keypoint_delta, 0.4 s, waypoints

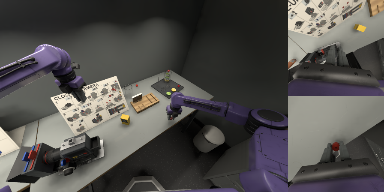R 203 630 394, 0 100 1, 100 0 8, 25. L -317 356 335, 0 100 0, 99 0 -14, 12. Base. Camera 1541, 0 71 70, 100 0 0

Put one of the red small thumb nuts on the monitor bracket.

R531368434524501501475501497 L500500500499499499499499499 B500500500
